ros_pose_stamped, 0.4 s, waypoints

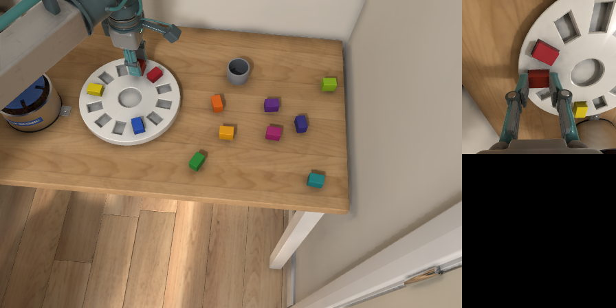R 751 -426 42, 0 -1 -100, -99 13 0, 29. Base. Camera 186 -641 801, 43 -1 -90, 7 -100 4
pose: {position: {x: 0.7513, y: -0.4265, z: 0.0425}, orientation: {x: 0.661, y: -0.751, z: 0.002, w: 0.003}}
gripper: {position: 0.0289}
base: {forward: 0.0000, left: 0.0000, turn_left: 0.000}

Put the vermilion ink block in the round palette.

pose: {position: {x: 0.7509, y: -0.4256, z: 0.0365}, orientation: {x: 0.660, y: -0.751, z: 0.002, w: 0.003}}
gripper: {position: 0.0197}
base: {forward: -0.0001, left: 0.0000, turn_left: 0.000}
